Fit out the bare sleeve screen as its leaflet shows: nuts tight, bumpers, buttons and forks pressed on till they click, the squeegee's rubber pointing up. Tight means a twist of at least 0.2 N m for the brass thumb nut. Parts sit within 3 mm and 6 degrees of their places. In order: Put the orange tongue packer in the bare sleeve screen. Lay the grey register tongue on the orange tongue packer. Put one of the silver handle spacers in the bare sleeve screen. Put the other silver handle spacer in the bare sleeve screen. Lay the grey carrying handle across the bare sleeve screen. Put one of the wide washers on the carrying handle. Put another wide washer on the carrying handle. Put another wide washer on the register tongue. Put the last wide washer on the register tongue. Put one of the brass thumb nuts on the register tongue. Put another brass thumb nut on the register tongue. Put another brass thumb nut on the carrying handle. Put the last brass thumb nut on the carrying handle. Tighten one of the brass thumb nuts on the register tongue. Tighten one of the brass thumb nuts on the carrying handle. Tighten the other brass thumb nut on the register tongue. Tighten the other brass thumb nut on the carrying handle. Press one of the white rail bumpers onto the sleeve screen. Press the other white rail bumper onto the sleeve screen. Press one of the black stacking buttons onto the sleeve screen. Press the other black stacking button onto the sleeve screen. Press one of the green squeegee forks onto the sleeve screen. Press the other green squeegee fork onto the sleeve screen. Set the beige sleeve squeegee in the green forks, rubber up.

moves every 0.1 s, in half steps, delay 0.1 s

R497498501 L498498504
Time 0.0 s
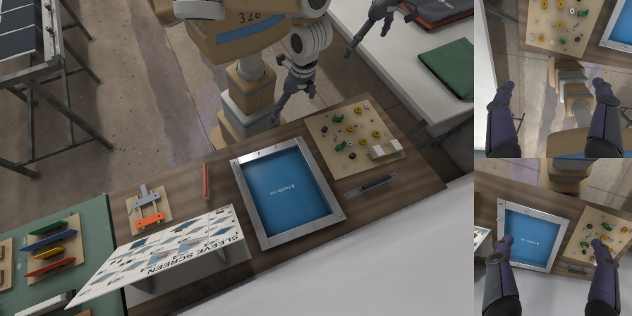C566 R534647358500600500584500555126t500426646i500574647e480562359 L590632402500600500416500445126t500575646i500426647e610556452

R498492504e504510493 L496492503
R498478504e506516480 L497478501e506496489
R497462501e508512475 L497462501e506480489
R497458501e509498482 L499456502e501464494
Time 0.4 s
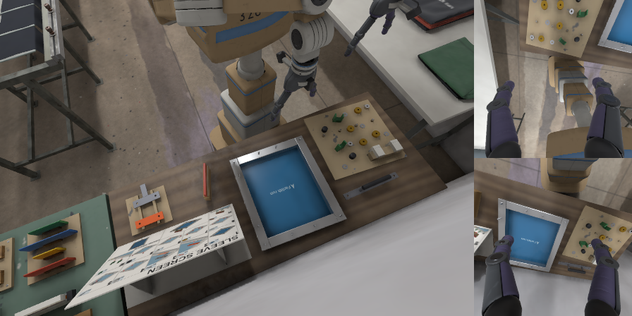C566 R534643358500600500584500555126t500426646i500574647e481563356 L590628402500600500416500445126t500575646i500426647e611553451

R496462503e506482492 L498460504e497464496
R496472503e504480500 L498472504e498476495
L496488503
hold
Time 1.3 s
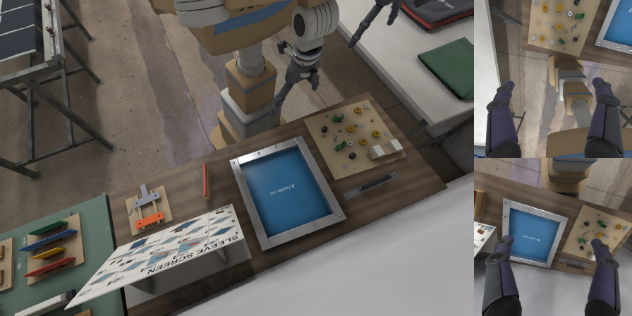C566 R533637358500600500584500555126t500426646i500574647e481560355 L590622402500600500416500445126t500575646i500426647e611548451

B517486496
B524480494
B527477493
B526478494
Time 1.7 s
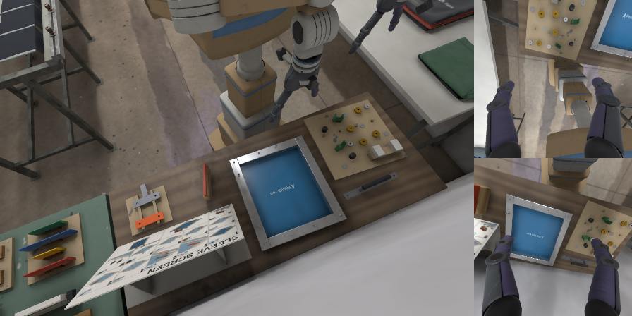C566 R532637349500600500584500554126t500426646i500574647e479560347 L589622393500600500416500446126t500575646i500426647e609548441

B520484495
B510492497
hold
hold
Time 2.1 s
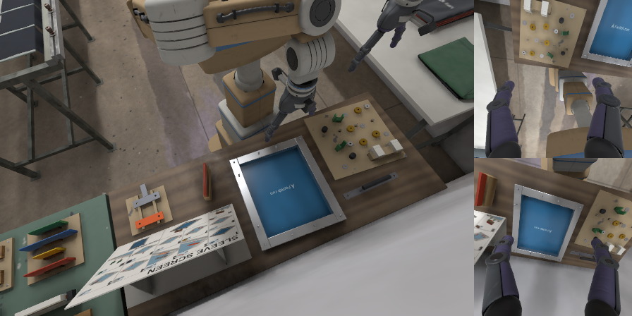C566 R528638337500600500585500553126t500426646i500574647e476560337 L586622380500600500415500447126t500575646i500426647e609548430

hold
hold
hold
hold
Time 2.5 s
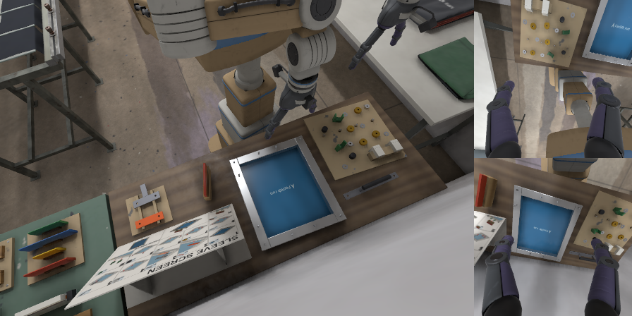C566 R529637338500600500585500553126t500426646i500574647e476560337 L587622381500600500415500447126t500575646i500426647e608548429

hold
hold
hold
R497498501t500503500i500497500 Lt500497500i500504500
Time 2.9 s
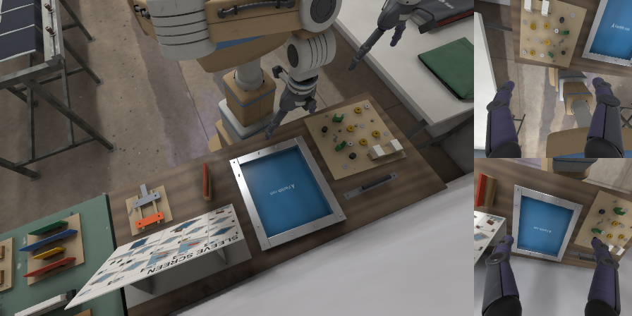C566 R529637338500600500585500553126t500426646i500574647e476560337 L586622381500600500415500447126t500575646i500426647e608548429

R484506496500498500500t500512500i500488500 L500506509500494500500t500488500i500512500
R465514489500494500500 L504516518500488500500t500488500i500512500
R440524476500488500500t500510500i500489500 L507530531500478500500t500489500i500511500
R420534467500482500500t500507499i500490499 L509544543500470500500t500493500i500511500
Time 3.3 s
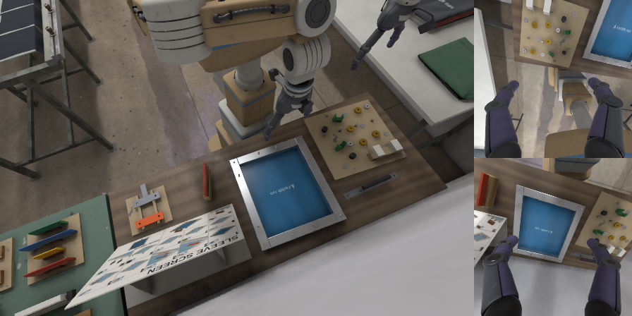C566 R524640336500600500583500555109t500437646i500563647e470562332 L587625383500600500419500442109t500563646i500437647e612550431

R410542465500476500500t500506500i500489500 L512550547500466500500t500494500i500511500
R408542464500474500500t500506500i500489500 L512548547500464500500t500495500i500511500
R409540462500472500500t500506500i500488500 L514548548500464500500t500494500i500511500
R409540462500470500500t500507500i500488500 L514550550500466500500t500493500i500511500
